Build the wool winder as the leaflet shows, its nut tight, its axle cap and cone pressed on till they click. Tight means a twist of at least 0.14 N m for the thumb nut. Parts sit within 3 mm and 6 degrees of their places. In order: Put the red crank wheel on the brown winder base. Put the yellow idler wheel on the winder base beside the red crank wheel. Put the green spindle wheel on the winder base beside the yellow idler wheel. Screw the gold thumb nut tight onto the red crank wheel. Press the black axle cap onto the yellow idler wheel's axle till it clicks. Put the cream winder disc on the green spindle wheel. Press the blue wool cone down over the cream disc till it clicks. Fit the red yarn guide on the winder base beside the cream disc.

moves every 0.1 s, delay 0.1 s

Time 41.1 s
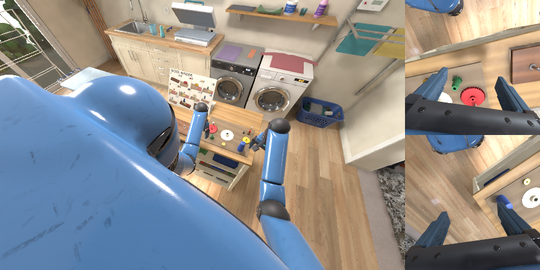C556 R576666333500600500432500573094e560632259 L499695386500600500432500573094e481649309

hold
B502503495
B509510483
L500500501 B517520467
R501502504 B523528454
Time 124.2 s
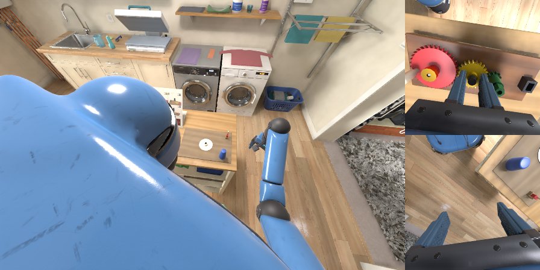C556 R577666332500600500432500573094e560632258 L403711373500600502402499518027e452647308

hold
hold
hold
L500493500
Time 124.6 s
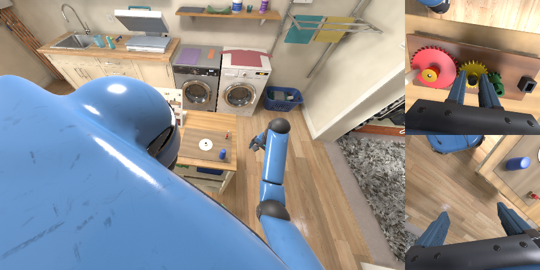C556 R576666333500600500432500573094e560632259 L403711373500600502402499518027e452647308

L501484500500500500523
L505472500499500500500
L512465499
L526472500499500500500
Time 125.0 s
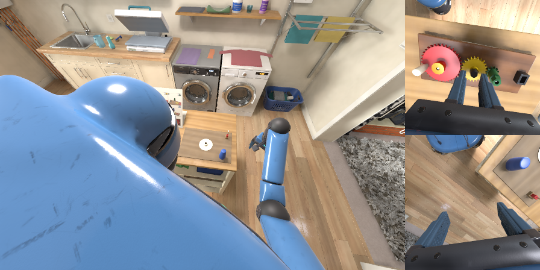C556 R577666333500600500432500573094e560632258 L405701373499600501402499518027e453647308

L541485501
L549495501
L551501501
L552504501
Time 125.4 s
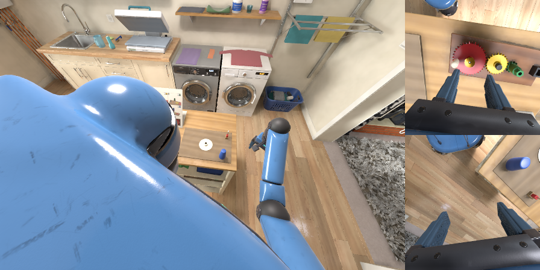C556 R576666333500600500432500573094e560632259 L426696373499600500402499518050e462650303

L552505502
L551507502
L551509502
L551511502
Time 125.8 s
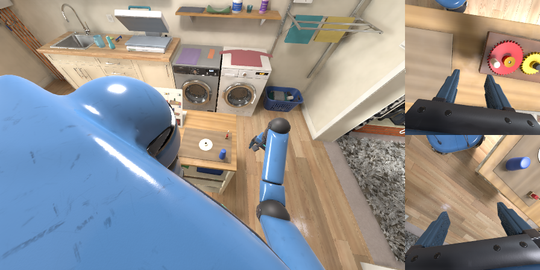C556 R576666333500600500432500573094e560632259 L449699374499600500402499518050e469652298

L550511503
L550511502
L550512502
L550512502
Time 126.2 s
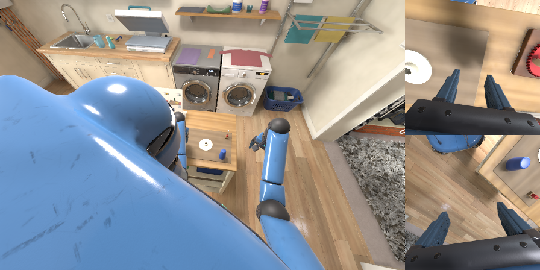C556 R576666333500600500432500573094e560632259 L469703375499600500402499518050e473653296

L551512503
L550512503
L549512503
L544511502
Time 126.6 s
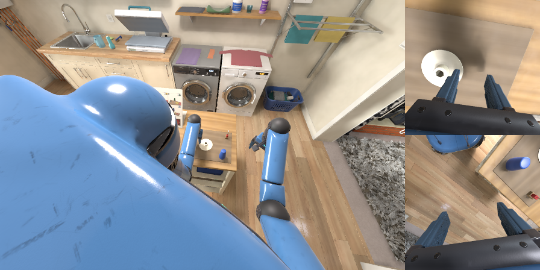C556 R576666333500600500432500573094e560632259 L491709377499600500402499518050e477652298

L537510502
L525506502
L515503500
L507501500
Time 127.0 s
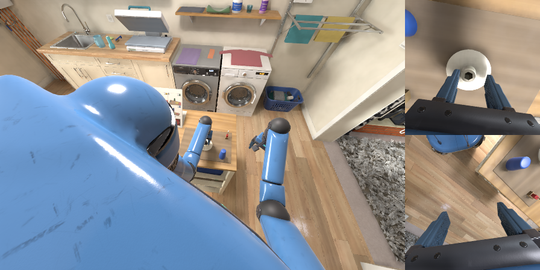C556 R576666333500600500432500573094e560632258 L505712377499600500402499518050e480651301

hold
hold
hold
hold
L500505500
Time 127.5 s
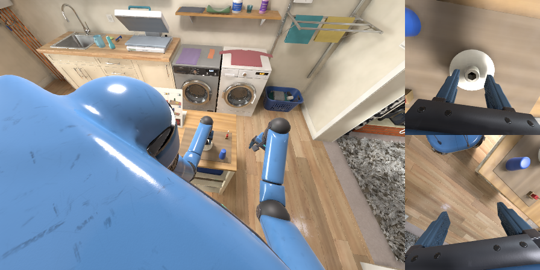C556 R576666333500600500432500573094e560632259 L506713377499600500402499518050e481651301

L500511499
L500513499
L500510500
L500505500
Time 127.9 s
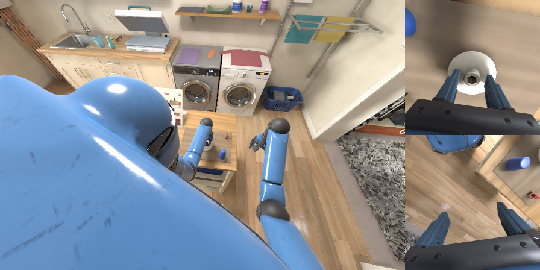C556 R576666333500600500432500573094e560632259 L506717377499600500402499518050e481651302

hold
hold
L500500500500500500474
hold
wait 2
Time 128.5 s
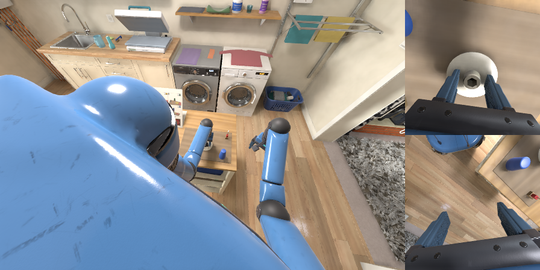C556 R576666333500600500432500573094e560632259 L506718377499600500402499518050e481651302

hold
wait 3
L500499499500500500492
hold
hold
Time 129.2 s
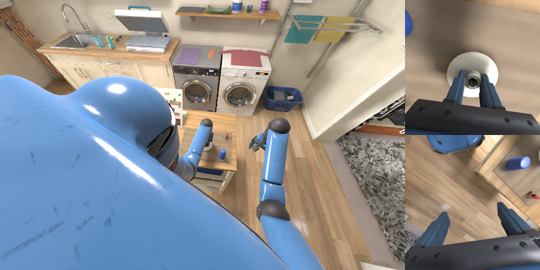C556 R576666333500600500432500573094e560632258 L506718377500600500402499518030e481651302

L500500500
hold
L499498500
L498492500
L495487500
L481484499
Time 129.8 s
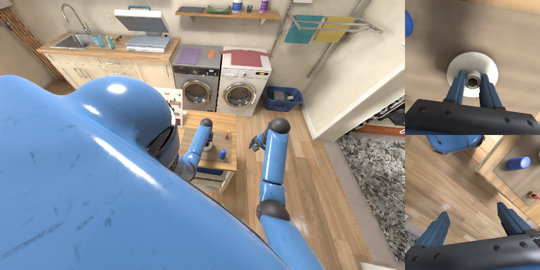C556 R576666333500600500432500573094e560632258 L506717377499600500402499518030e481651301

L466483499500499500500
L455485499
L450487499499499500500
L449488499499498500500
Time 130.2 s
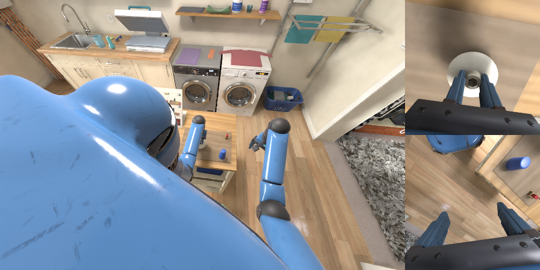C556 R576666333500600500432500573094e560632259 L492710377500600500402500517030e477652298

L449488499500498501500
L449488499
L448488499500499501500
L448489499500498500500
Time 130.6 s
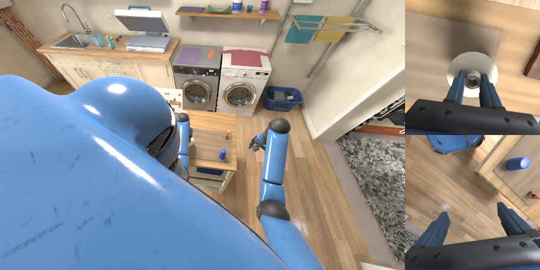C556 R576666333500600500432500573094e560632258 L467704376500600500401500515030e472653297

L448490499
L448492499500499501500
L448494500500498501500
L448495500500498501500
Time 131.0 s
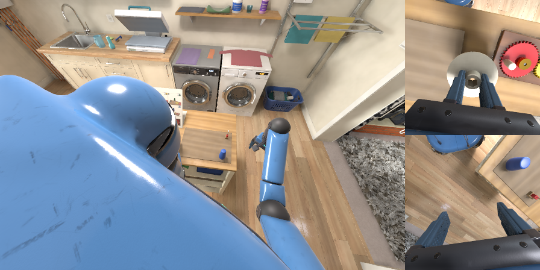C556 R577666333500600500432500573094e560632259 L444700376501600500401501512030e467651301

L448497500
L447499500500499501500
L447500500500498501500
L447501500
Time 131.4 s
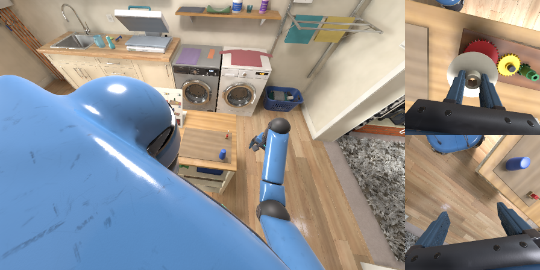C556 R576666333500600500432500573094e560632258 L420699375500600500401500510030e458649307

L448501500500498501500
L454500500
L462499500500499500500
L474499500
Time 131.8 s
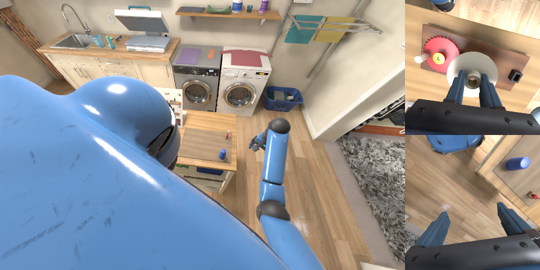C556 R577666333500600500432500573094e560632258 L401700375500600500400500508030e449645312

L484499500
L493499500
hold
hold
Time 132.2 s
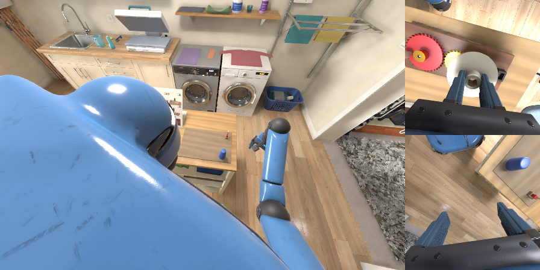C556 R577666333500600500432500573094e560632258 L392699375500600500400500508030e444642314

hold
L500500499501500501500
L501500498503500503500
L502501498505499505500
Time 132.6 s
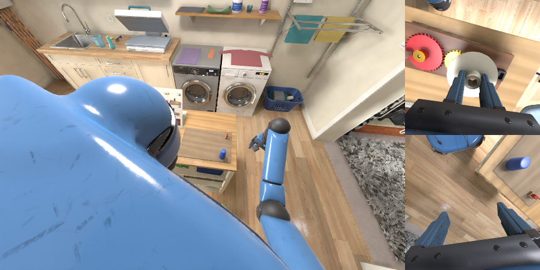C556 R577666333500600500432500573094e560632258 L392699375499600501400499508030e446643313

L502502498506499505500
L502503498506500505500
L501504498504500504500
L500504499
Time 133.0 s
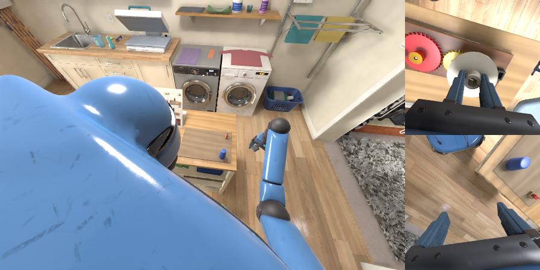C556 R576666333500600500432500573094e560632259 L393701374491599510401491506030e450647308

L499503501
L498502502
L497501503
L497501503499500499500
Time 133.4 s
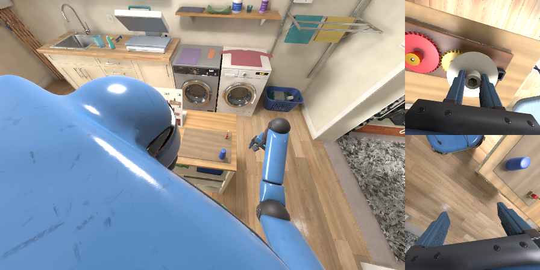C556 R576666333500600500432500573094e560632259 L393701374490599510401490506030e450647308

L498502502497500497500
L498501501494500495500
L499500501493501494500
L501501500495501496500
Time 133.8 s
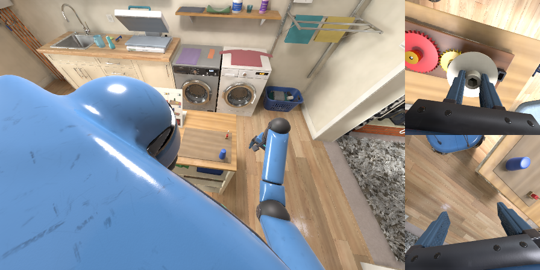C556 R576666333500600500432500573094e560632259 L392702375496600503400496507030e445643313

L501503499498500498500
L501505498
L501505499
L500504499
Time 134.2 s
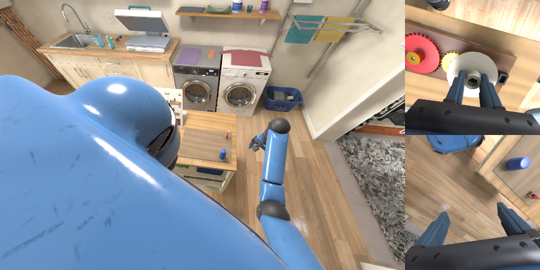C556 R577666333500600500432500573094e560632258 L392704375499600500400499507030e445642314

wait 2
L500501500
hold
L500501500499500500516
L500500500
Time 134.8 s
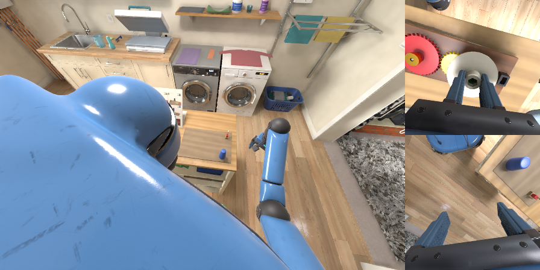C556 R576666333500600500432500573094e560632259 L392705375499600500400499507030e444642314

hold
hold
hold
hold
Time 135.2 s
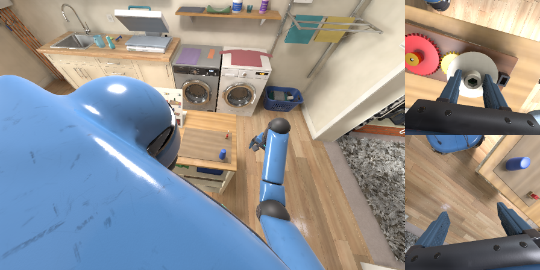C556 R577666333500600500432500573094e560632258 L392705375499600499400499507046e444642314

hold
hold
L500499500
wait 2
L501493499
L504485499501500500516
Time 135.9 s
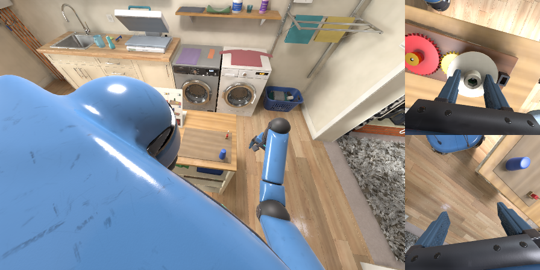C556 R577666333500600500432500573094e560632258 L392704375499600499400499507046e445642314

L515481498
L527482495
L539488494
L548496492
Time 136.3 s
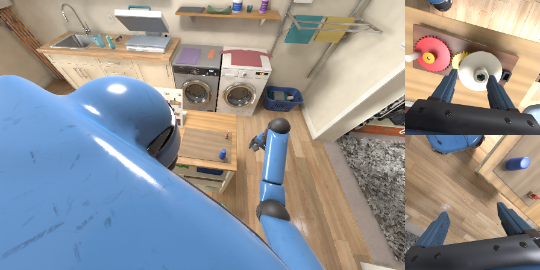C556 R577666333500600500432500573094e560632259 L399697374499600500400499507062e449645311

L551500491
L551500491
L551500492
L551500492
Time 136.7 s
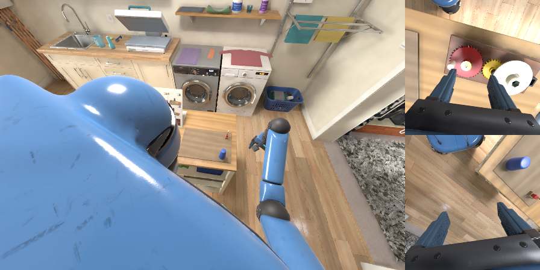C556 R576666333500600500432500573094e560632259 L420696370499600500400499507062e461651302

L551499491
L551500491
L551500492
L551500492
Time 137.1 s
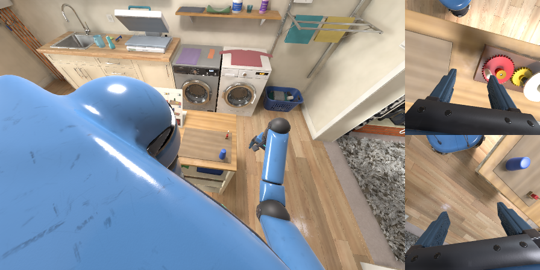C556 R576666333500600500432500573094e560632259 L443696367499600500400499507062e470653293

L551500492
L551500492
L551499492
L551499492
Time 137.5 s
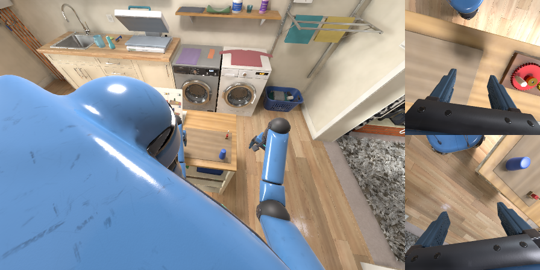C556 R576666333500600500432500573094e560632259 L466696363499600500400499507062e473654285

L551500492
L551501492
L551500493
L551499493
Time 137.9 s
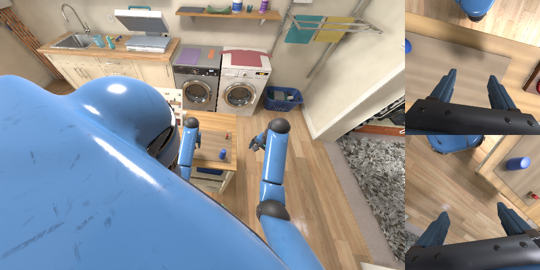C556 R576666333500600500432500573094e560632259 L489695360499600500400499507062e474654283

L551500492
L551500492
L552500493
L550501493
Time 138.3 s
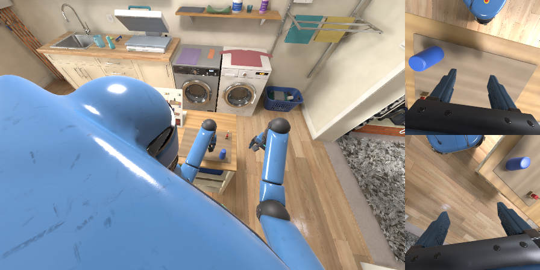C556 R576666333500600500432500573094e560632259 L511695356499600500400499507062e477654286

L545500494
L538499495
L526499496
L516500498
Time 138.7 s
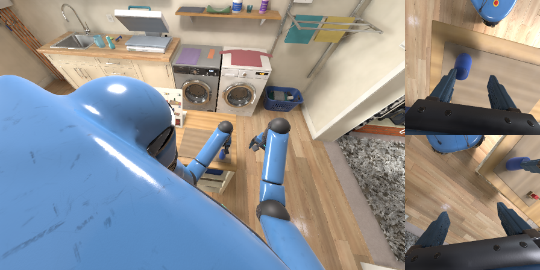C556 R576666333500600500432500573094e560632259 L532695353499600500400499507062e484653292

L507500499
L502499500500500499500
hold
hold
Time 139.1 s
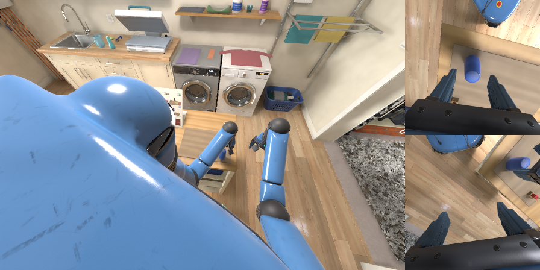C556 R576666333500600500432500573094e560632259 L535695353499600500400499507062e485653293

hold
hold
L500505500
L500511500
L500518499
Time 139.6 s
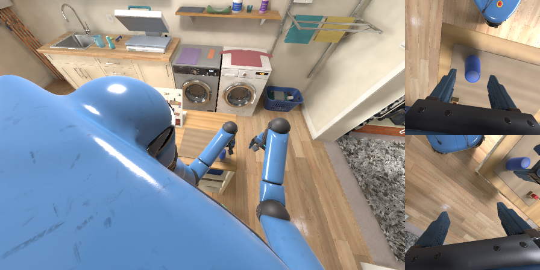C556 R576666333500600500432500573094e560632259 L535697353500600500400500507062e485653293

L500524499
L500526500
L500524500
L500517500
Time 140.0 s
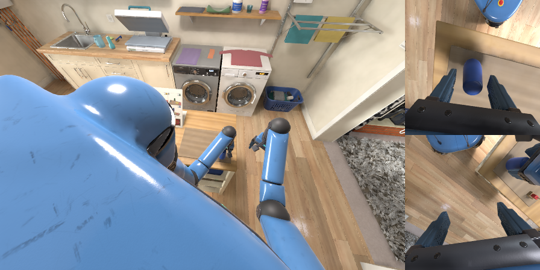C556 R576666333500600500432500573094e560632259 L535708353500600500400500507062e484653292

L500510500
L500505500
hold
hold
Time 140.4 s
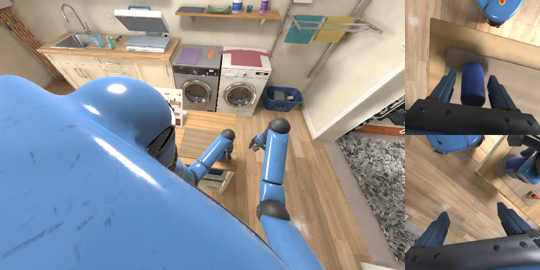C556 R576666333500600500432500573094e560632259 L535712353500600500400500507062e484653292

L499499499500500500472
hold
hold
hold
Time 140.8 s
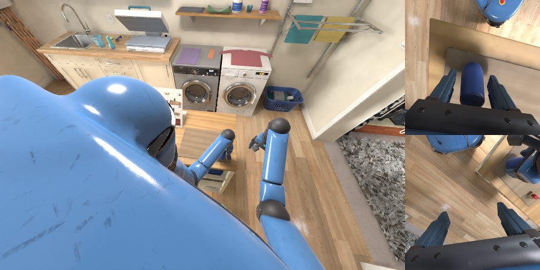C556 R576666333500600500432500573094e560632259 L535712353500600500400500507062e484653292

hold
hold
hold
hold
L499493500
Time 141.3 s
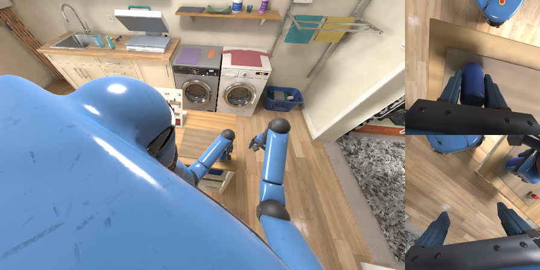C556 R576666333500600500432500573094e560632259 L535712353500600500400500507042e484653292

L495487501500500500490
L482485503
L468486504
L458490506
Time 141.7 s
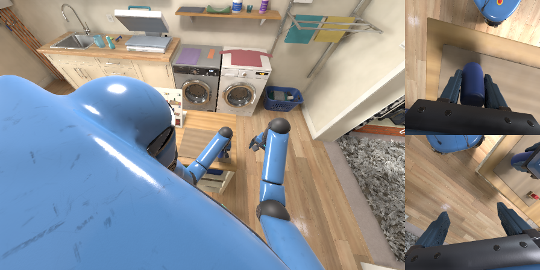C556 R576666333500600500432500573094e560632258 L527706354500600500400500507042e480653289

L452493507
L450493508
L450493509
L450493508
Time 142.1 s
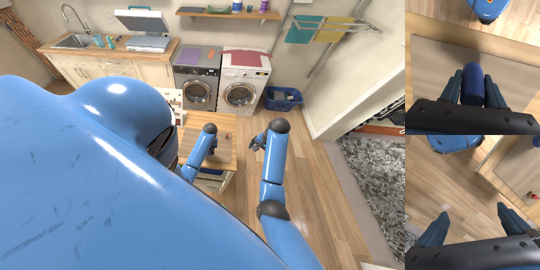C556 R577666333500600500432500573094e560632259 L506703358500600500400500507042e476654284

L451493508500499501500
L450493508
L449493509
L449492509
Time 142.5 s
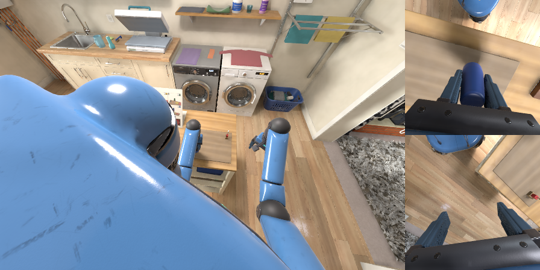C556 R576666333500600500432500573094e560632259 L486700360500600500400500506041e474654282

L450492508
L449492507
L449492507
L449493508
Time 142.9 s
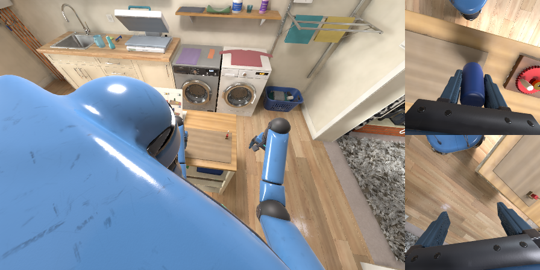C556 R576666333500600500432500573094e560632259 L463697363500600500400500506041e473654285

L449493509
L450493509
L450494508
L450495508
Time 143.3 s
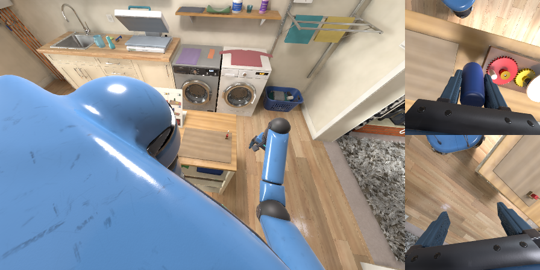C556 R576666333500600500432500573094e560632259 L441694367500600500400500506041e469653293

L450496509
L449496509
L449496509
L450496509
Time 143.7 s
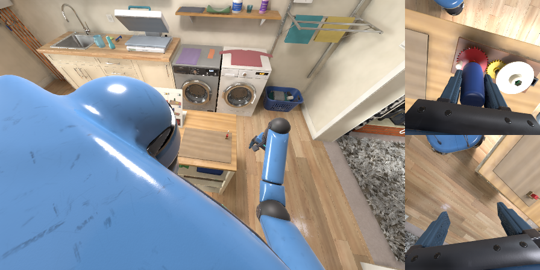C556 R576666333500600500432500573094e560632259 L419692370500600500400500506041e461650302

L451497508500499501500
L456497508
L463497507
L475497505
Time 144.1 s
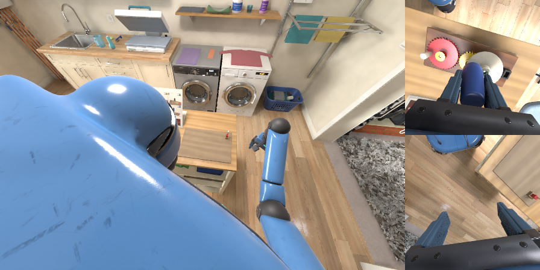C556 R577666333500600500432500573094e560632258 L396691374500600500400500506041e447643313

L486498502
L494499501
hold
hold
